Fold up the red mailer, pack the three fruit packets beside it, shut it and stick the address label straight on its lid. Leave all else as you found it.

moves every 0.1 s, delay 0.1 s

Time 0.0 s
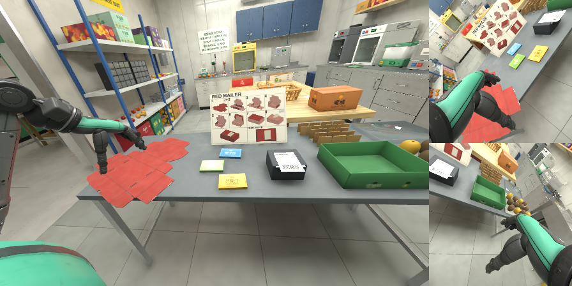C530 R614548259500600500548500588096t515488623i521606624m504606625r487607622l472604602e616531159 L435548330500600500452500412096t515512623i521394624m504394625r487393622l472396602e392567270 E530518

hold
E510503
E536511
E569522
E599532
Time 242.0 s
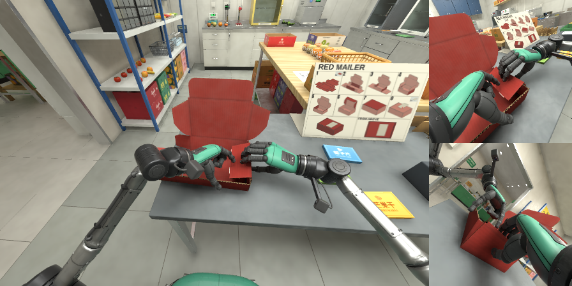C544 R531591320433565535433426510036t516521624i521571625m504572625r488573621l472575609e608585226 L511588310550586493451522416055t515501625i515405626m506456574r490460566l479461560e424596243 E504532

R501507501500500500500i500495499 L502500503
R501507501 L503501505499500501500
L502501506
R500506501 L502500506
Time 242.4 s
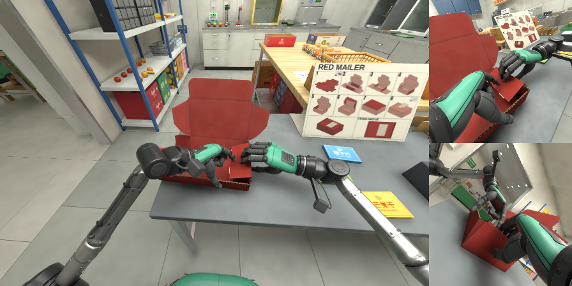C544 R531592320432565535434426509036t515522624i521573625m504573625r488573621l472575609e607586226 L512588312550586493451521415055t515501625i515405626m506456574r490460566l479461560e424596244 E504532

L502501505499500500500
Rt499500500 L502501505
Ri500492499m501499500 L501501506499500501500
L501502505497500502500t499498500
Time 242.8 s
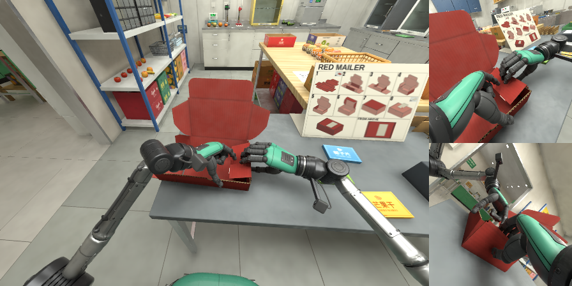C544 R531592320432565535434426509037t515522624i521574625m504573625r488573621l472575609e607586226 L513588314549587492451520415057t516503624i515405626m506456574r490460566l479461560e426596246 E504532

Rt500499500m501498500 L502505503493500504500t499497500
L502505502491500505500
Ri500491499 L501504502493500504500
L501503501495500503500
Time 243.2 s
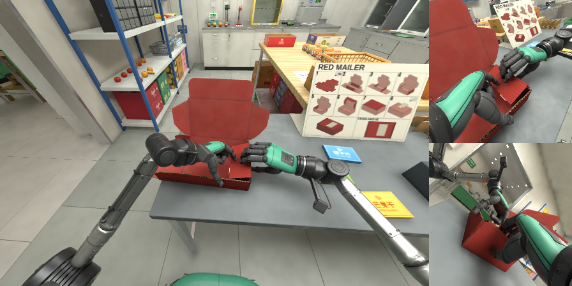C544 R531592320432565535434426510037t515521624i521574625m505573626r488573621l472575609e607586226 L513590315545588484450510414056t516502624i515405626m506456574r490460566l479461560e428595251 E504532

Rm500498499 L501504500496500503500t499497500
Rm499498499 L501505500496500503500
R501505501 Li499502499
hold
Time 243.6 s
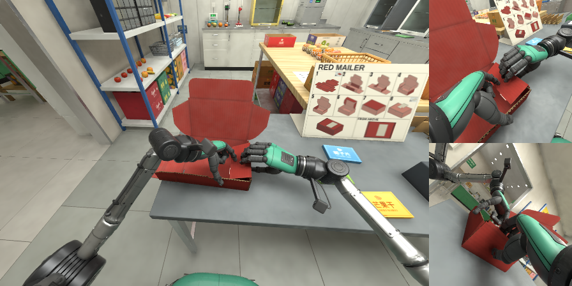C544 R531592321432565535434426510037t515521624i521573625m505573625r488573621l472575609e607586226 L513590315543588480450505413056t515501624i516404626m506456574r490460566l479461560e429594254 E504532

Li498503500
Rt501501500m500498500
L501504501499500501500i497504501
L501503502501500500500
L501502503502500499500t500499501i498504501
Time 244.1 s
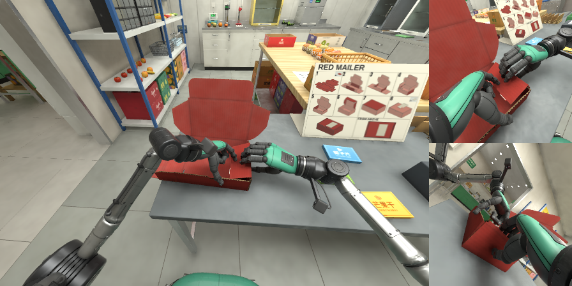C544 R531592320432565535434426509037t515521624i521573625m504573625r488573621l472575609e607586226 L514590315543588480450505413055t515500624i516404625m506456574r490460566l479461560e429594254 E504532

Rm501498500 L501502504i498503500
L501502504499500501500
L501503502497500502500i499500500
L501504501496500502500
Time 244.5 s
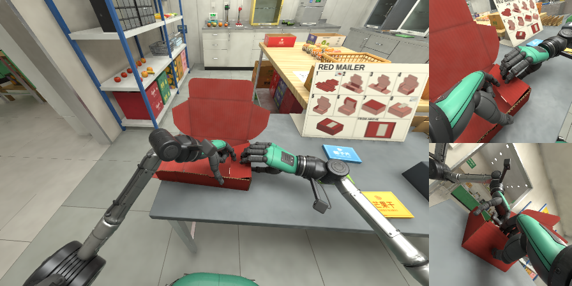C544 R531592320432565535434426509037t515521624i521573625m504573626r488573621l472575609e607586226 L514590316544588482450507413054t515502625i514408625m506456574r490460566l479461560e429595253 E504532

Rm500498499 L501506501495500503500i500498500
Rt501501500
Li499498500
Li499497500
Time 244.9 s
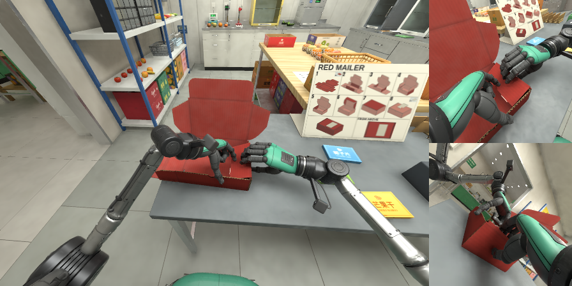C544 R531592321433565535434426509036t515521624i521572625m504572625r488573621l472575609e607586226 L514590316542588479451503413054t515501625i515408626m506456574r490460566l479461560e430594255 E504532

hold
Lt500499500i499498499
R502500501500500500500t501495500i500498499m499505500r500505500l500505500 L502506501497501502500t501494501i500504500m500500499r500500499l500500499
R505491501500500502500t501488500i500506500m499512500r500511500l501508500 Lt501488501i500511501m500500497r500500497l501500497
R515485500500500504500t501487500i500509500m500513500r500511500l500510500e506495496 Lt501487501i500512501
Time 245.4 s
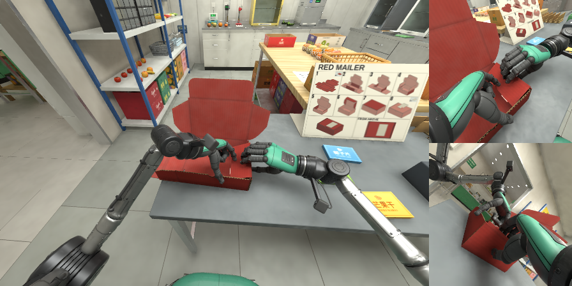C544 R531592320432565535434426509039t515518624i521571625m504574625r488576622l472578610e607586226 L514590316542588478450502413052t515499625i516408626m506456574r490460566l479461559e430594255 E504532

R528485496501500505500t500492500i500511500m500508500e509494490 Lt500494500i499508500m500500497r500500497l501499497
R530491497497500503500t499498500i500507500m500502500e510492493 Lt500497500i499505500m500500497r500500497l501500497
R522497503488499501500i500504500e511489505 Lt499499500i499502500m500500497
R514500508483498499500e512485515 Lm500500497r500500497l500500498
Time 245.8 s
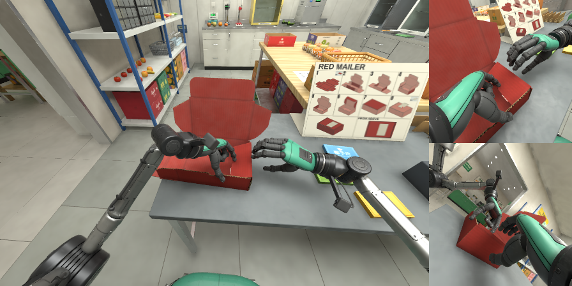C544 R541586319429562533438423512060t515509624i521583625m504585625r488585621l472586610e610583223 L514590316542588478451502413047t515496625i516410626m506456569r491460562l479461555e430594256 E504532

R510502509481498497500 Lt500500499i500502500r499499499l499499499
R510502508481498497500 Li500501500m501500500l499499500
R511502508481498497500 Lt500501500i499500500m500500502r500499502l500500502
R511502508481498497500 Lt499500500i499501500m500500503r500500502
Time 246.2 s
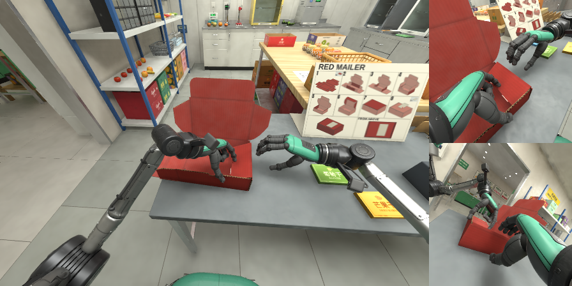C544 R545587321430570514435430528060t515509624i521584625m504584625r488585621l472586610e615577231 L514590316542588478451502413048t516497624i516411626m506456567r490459560l478460554e430594256 E504532

R511502508481498497500 Lr500500502l501500502
R511503508481498498500 Li499500500m500500502r500500502l500500502
R511503508481499497500 Lm500500502
R509503509482501498500
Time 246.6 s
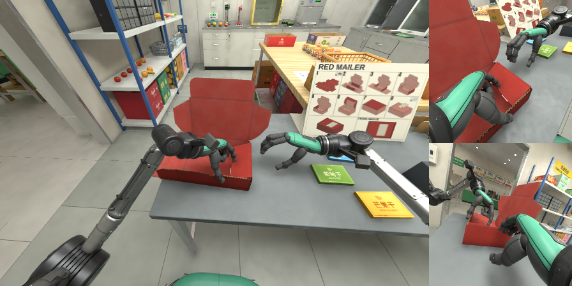C544 R550588324433574489431445546060t515509624i521584625m504584625r488585621l472586610e616573239 L514590316542588478451502413050t515498624i515410626m506456571r490459563l478460557e430594256 E504532

R506503510483505500500 Lt500499500r500501501l501500501
R503504510484509502500 Lm500500501
R503504510485510502500
R504505510485510501500
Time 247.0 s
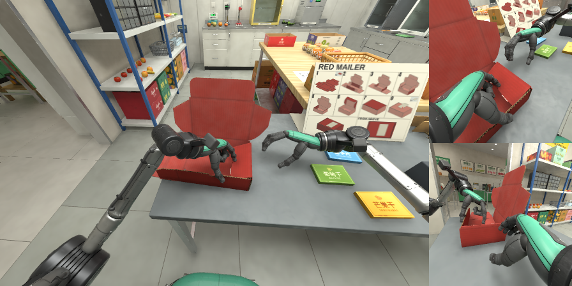C544 R553589327432570477434457562060t515509624i521584625m504584625r488585621l472586610e615571244 L514590316542588478450502413050t515498624i515410626m506456572r490460564l479460558e430594256 E504532

R503505511485510501500
R503504510485510502500e503495502
R503504510484510502500 Lr500500501
R504505510484510501500
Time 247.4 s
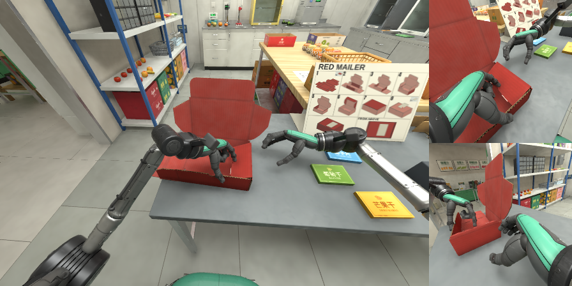C544 R553591331427562472446471579060t515509624i521584625m504584625r488585621l472586610e615570245 L514590316542588478450502413050t516498624i515410626m506456573r490460564l479460558e430594256 E504532

R503505511485510501500
R503505510485510502500
R503505510484510502500
R493504511487510502500
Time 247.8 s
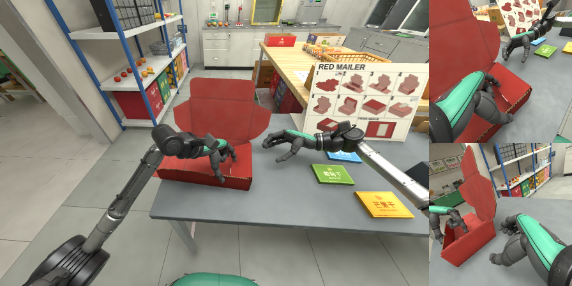C544 R555593336420552469460493592060t515509624i521584625m504584625r488585621l472586610e616569246 L514590316542588478450502413050t516498624i515410626m506456573r490460565l479460558e430594256 E504532

R475504514493510503500
R470502513498507503500
R483501507
hold
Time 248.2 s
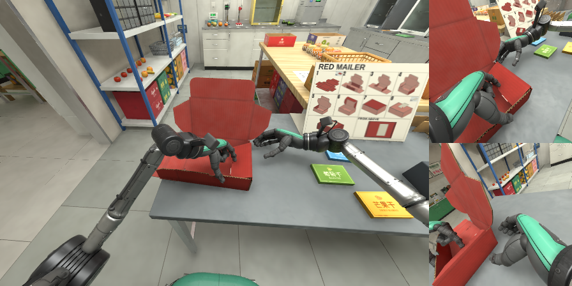C544 R546593341415546474471501596060t515509624i521584625m504584625r488585621l472586610e613571248 L514590316542588478450502413050t516498624i516410626m506456573r490460565l479460558e430594256 E504532

hold
hold
R500500500500501500500
R497500500 L501505499499497501500
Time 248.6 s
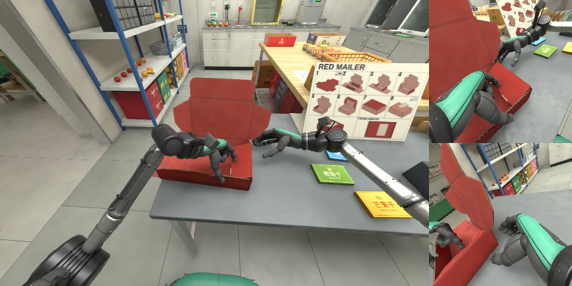C544 R546593341415546474471501596060t515509624i521584625m504584625r488585621l472586610e613571248 L514590316542588478450502413050t516498624i515410626m506456573r490460565l479460558e430594256 E504532

R493501500500502500500 L503504499500492501500
R489501500500503500500 L505503499500489501500
R488501499500503500500 L505502499500488500500
R489500499500503500500 L505501499500487500500
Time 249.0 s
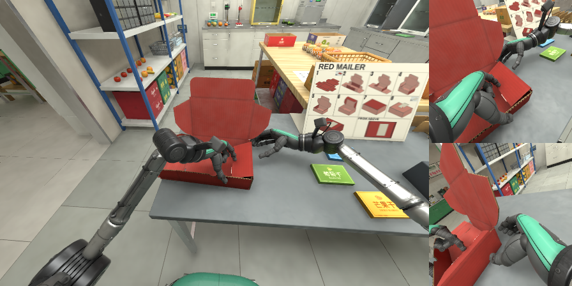C544 R542594341414547477475501597060t515509624i521584625m504584625r488585621l472586610e613571247 L515590316544588484461503408050t515498624i515410626m506456573r490460565l479460558e431595253 E504532

R490499500 L506500499500486500500
R491499500e500498502 L507500498500486501500
R491500500e499498503 L506500499500486501500
R493500499 L504500499501489500500e512505493
